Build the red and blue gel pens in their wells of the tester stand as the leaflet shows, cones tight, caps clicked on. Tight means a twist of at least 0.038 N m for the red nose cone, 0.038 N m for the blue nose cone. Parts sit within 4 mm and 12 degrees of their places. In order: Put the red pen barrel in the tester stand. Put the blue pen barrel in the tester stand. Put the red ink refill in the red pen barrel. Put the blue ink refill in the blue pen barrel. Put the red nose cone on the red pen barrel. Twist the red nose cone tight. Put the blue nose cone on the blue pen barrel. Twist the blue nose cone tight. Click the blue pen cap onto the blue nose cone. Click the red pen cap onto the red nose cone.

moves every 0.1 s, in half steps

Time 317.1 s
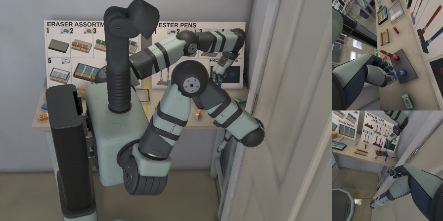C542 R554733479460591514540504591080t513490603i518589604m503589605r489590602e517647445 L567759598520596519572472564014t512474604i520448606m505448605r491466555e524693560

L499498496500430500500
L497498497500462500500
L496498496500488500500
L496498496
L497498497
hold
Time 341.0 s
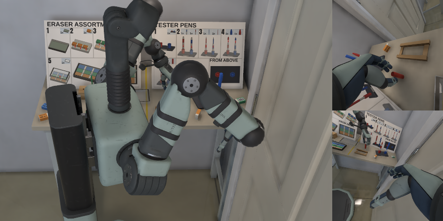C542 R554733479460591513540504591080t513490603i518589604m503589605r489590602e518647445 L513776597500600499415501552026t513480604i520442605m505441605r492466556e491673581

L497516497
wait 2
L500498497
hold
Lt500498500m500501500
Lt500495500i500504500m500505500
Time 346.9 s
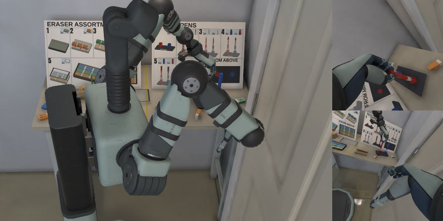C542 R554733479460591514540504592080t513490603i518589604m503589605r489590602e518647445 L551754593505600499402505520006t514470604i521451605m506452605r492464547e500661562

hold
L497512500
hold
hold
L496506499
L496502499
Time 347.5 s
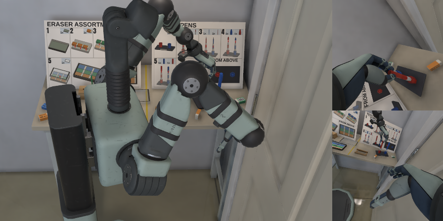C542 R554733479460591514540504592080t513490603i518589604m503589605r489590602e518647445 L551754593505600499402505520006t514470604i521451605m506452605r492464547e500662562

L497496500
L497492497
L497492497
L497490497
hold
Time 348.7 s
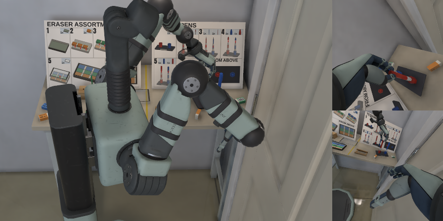C542 R554733479460591514540504592080t513490603i518589604m503589605r489590602e518647445 L551752593504600499402504520006t514470604i521451605m506452605r492464547e499660561

hold
L499500499
L500502497
L500502497
hold
L500500497
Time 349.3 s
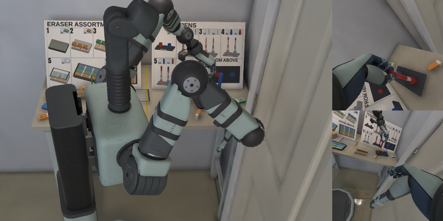C542 R554733479460591514540504592080t513490603i518589604m503589605r489590602e518647445 L551753593504600499402504520006t514470604i521451605m506452605r492464547e500661561

hold
hold
hold
Lt500492498i499504499m499505498
Lt500501500i500501500m500501500
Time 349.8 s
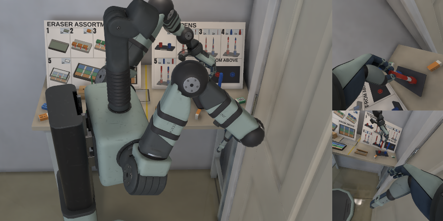C542 R554733479460591514540504592080t513490603i518589604m503589605r489590602e518647445 L551753593504600499402504520007t513471604i521451605m505452605r492464547e500661561

Li500499500m500499500
hold
Lt500500499i500499500m500499500
Li500499500m500498500
Lt500504500i500495500m500494500
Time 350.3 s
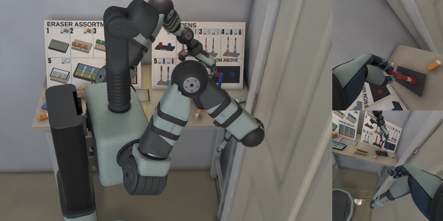C542 R554733479460591514540504592080t513490603i518589604m503589605r489590602e518647445 L551753593504600499402504520011t513473604i521449605m506450606r492464547e500661561

Lt500509500i500491500m500489499r500501504
Lt499508500i499492500r500502505
Lt499505500i499496500m500495500r500502506
Lr500501504
Lr500500503
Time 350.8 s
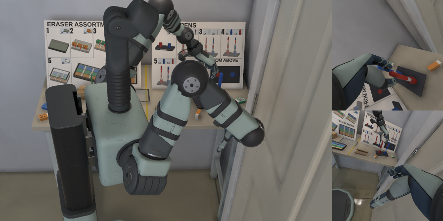C542 R554733479460591514540504592080t513490603i518589604m503589605r489590602e518647445 L551753593504600499402504520028t513481604i520441605m506440605r492466554e500661561

hold
hold
L497474497
L497450491
L499442470
L498448449
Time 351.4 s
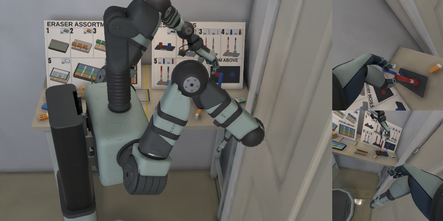C542 R554733479460591513540504592080t513490603i518589604m503589605r489590602e518647445 L551745591504600499402505520029t513481604i520441605m506440605r492466555e497656557

L498456446
L501466455
L501476469
L502484479
hold
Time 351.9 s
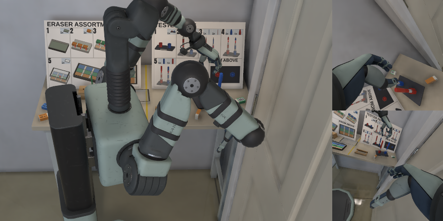C542 R554733479460591514540504592080t513490603i518589604m503589605r489590602e518647445 L552737580504600499402504520029t513481604i520441605m506440605r492466555e494651546

hold
hold
L497498497
hold
hold
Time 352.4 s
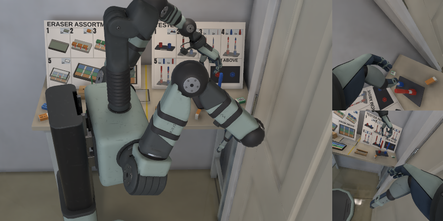C542 R554733479460591514540504592080t513490603i518589604m503589605r489590602e518647445 L552737580504600499402504520029t513481604i520441605m506440605r492466555e494650546

hold
hold
hold
hold
hold
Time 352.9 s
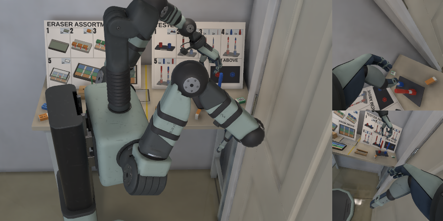C542 R554733479460591514540504592080t513490603i518589604m503589605r489590602e518647445 L552737580504600499402504520029t513481604i520441605m506440605r492466555e494650546

done
